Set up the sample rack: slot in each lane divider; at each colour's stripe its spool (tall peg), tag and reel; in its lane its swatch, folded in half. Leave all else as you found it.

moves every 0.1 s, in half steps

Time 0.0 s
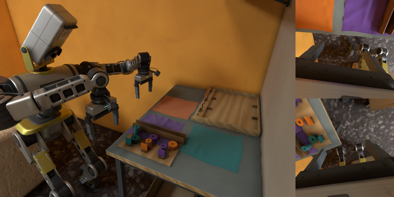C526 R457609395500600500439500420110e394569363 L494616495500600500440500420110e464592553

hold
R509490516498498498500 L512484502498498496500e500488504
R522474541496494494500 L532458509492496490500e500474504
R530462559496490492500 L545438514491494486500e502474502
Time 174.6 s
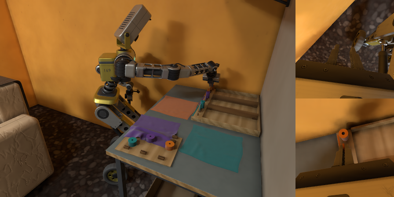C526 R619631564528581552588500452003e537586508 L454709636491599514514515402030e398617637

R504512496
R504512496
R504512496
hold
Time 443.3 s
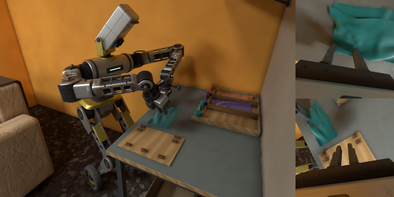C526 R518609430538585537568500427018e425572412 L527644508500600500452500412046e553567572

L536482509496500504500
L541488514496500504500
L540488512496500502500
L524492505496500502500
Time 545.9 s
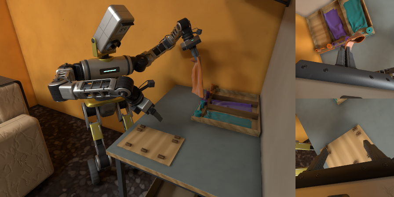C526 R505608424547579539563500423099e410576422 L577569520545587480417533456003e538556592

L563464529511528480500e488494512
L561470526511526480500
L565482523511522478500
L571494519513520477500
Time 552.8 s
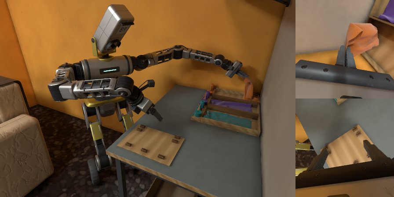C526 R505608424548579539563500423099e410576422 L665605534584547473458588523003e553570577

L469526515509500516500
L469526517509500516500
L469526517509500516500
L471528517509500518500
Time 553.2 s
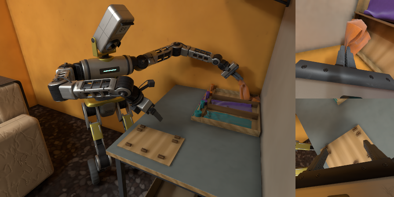C526 R505608424548579539563500423099e410576422 L658610538577559477448580529003e551565579

L473532517509500518500
L473532515509500518500
L471534513509500518500
L471532513509500516500
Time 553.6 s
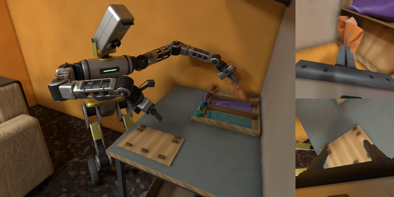C526 R505608424548579539563500423099e410576422 L652617541569570481437570534003e550564580

L471532515511500516500
L471534519511500518500
L471534517509500518500
L471534515509500518500
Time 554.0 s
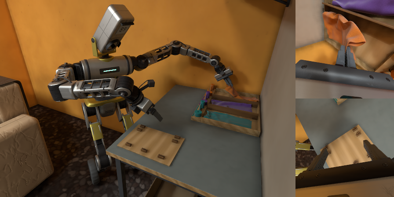C526 R505608424548579539563500423099e410576422 L646624544559580487429559539003e550563580

L469534515509500518500
L471536515509500518500
L473536513509500518500
L473536515511500518500
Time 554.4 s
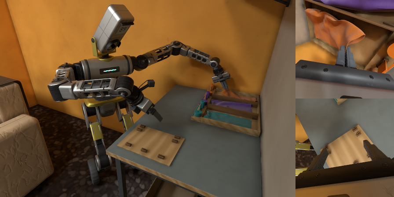C526 R505608424548579539563500423099e410576422 L640632547548588492422546542003e550564579

L475532515509500516500
L484520509506500510500
hold
hold
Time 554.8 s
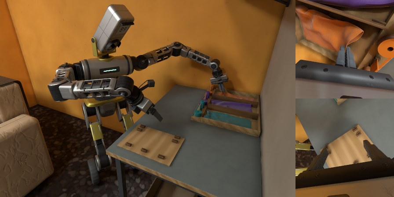C526 R505608424548579539563500423099e410576422 L636637549541591496419538544003e551565579

hold
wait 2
L496508504502500504500
L492516510504500506500
L490520512506500508500
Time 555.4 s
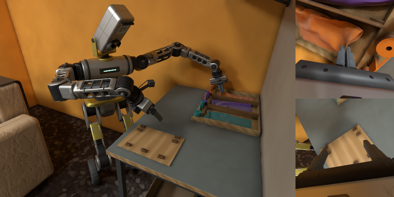C526 R505608424548579539563500423099e410576422 L635639551538593498418534545003e551566579

L488520510506500508500
L490518510504500506500
L492516510502500504500
L492514510502500504500
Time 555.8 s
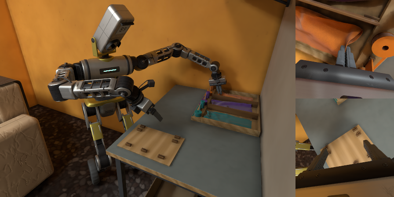C526 R505608424548579539563500423099e410576422 L633642553534594500416530546003e552567578

L492514510502500504500
L494508506
hold
hold
hold
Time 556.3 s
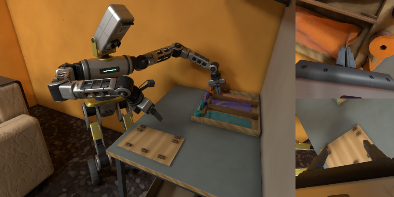C526 R505608424548579539563500423099e410576422 L632644554532595501416528546003e551567578

L500500502500500500515
hold
L498500500
hold
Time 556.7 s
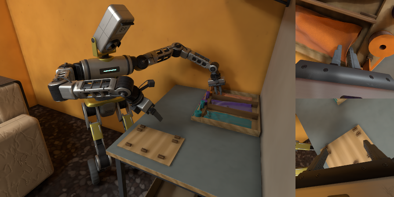C526 R505608424548579539563500423099e410576422 L632644554532595501416528546018e551567578

hold
L500496500502500502500
L498492500
L496490502502500502500
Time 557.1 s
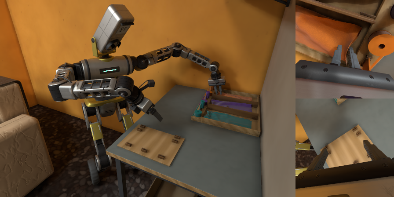C526 R505608424548579539563500423099e410576422 L632643554531595502415527546018e551566578

L496486504
L498478500
L500470498
L502464498498500498500
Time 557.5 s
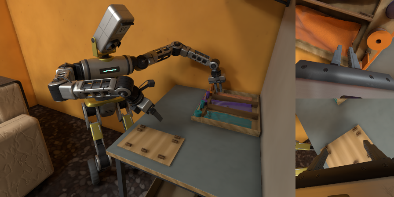C526 R505608424548579539563500423099e410576422 L631638554531595502415527546018e551564579

L504464498
L517458487496500494500
L531452475492500488500
L535452469493500486500
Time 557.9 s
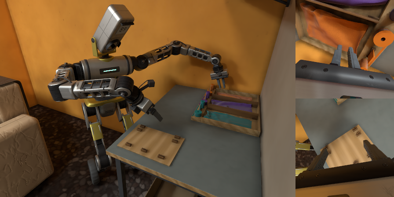C526 R505608424548579539563500423099e410576422 L636628550537593498417534545018e550563579

L535456469493500486500
L535458467493500486500
L533460469492500488500
L521474481
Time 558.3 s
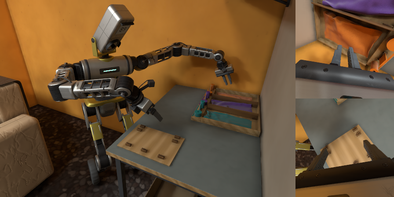C526 R505608424548579539563500423099e410576422 L643619544545589494421543543018e552566577

L508492494498500496500
hold
hold
L514488489500500498500
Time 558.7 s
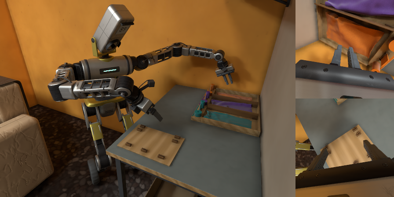C526 R505608424548579539563500423099e410576422 L643619544547588494421545543018e552566577

L531476479500500494500
L532482489500498494500e521570475
L526488495e519584471
L520486489500498496500e520576459
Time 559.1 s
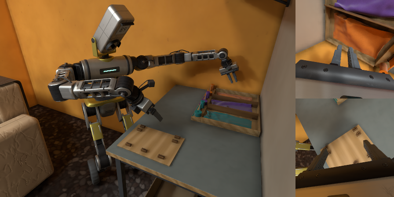C526 R505608424548579539563500423099e410576422 L650614541549587494423547542018e556580572

L519484485e518550451
L523482483502498496500e514534445
L531476483502498494500e515518433
L533472481500498492500e515502431
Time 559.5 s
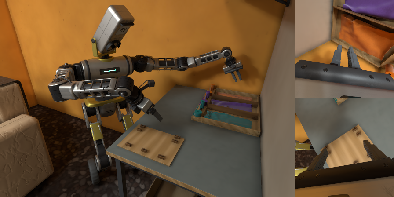C526 R505608424548579539563500423099e410576422 L655610537552585495424549542018e560587559

L521482485
hold
hold
hold
R500500500 L500500500
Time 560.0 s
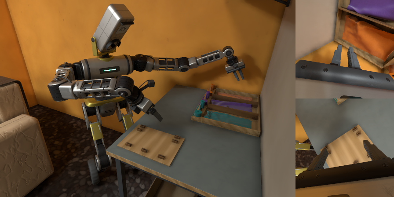C526 R505608424548579539563500423099e410576422 L657609536554584495424551541018e561587554

R500510500e500514500 L500510500e502512498
R500528500e500530500 L500528500e502530498
R500544500e500544500 L500544500e502542500
R500550500e500548500 L500550500e500546502
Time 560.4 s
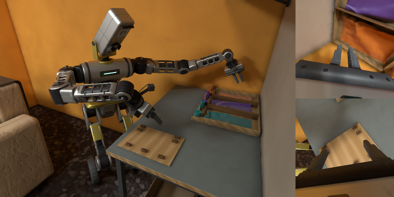C526 R505614424548579539563500423099e410581422 L657614536553584495424550541018e561592554

R500546500e500542500 L500546502500500500500e500540504
R500540500e500538500 L500542500e500538502
R500532500e500536500 L500530502e502536496
R500516500e502522500 L500514500e502522494
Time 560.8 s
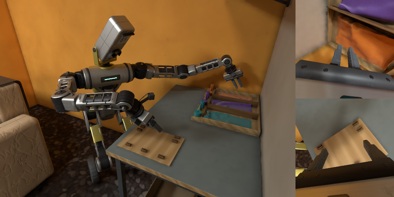C526 R505623424547579539563500423099e410590422 L657623536553584495424550541018e561601554

hold
hold
L500502500
hold
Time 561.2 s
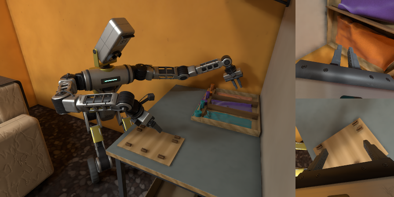C526 R505623424548579539563500423099e410591422 L657624536553584495424550541018e561602554

L500500500502502500482
L504504502510508496500
L510508504518518495500
L514508509522524493500
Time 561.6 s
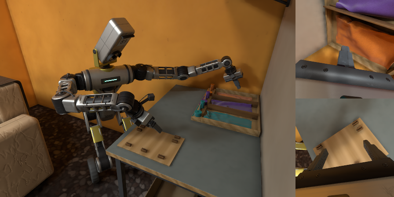C526 R505623424548579539563500423099e410591422 L658624537555584498428549550000e561602554

L514506507524524493500
L514508507524524493500
L514508505524524493500
L514510505524524491500
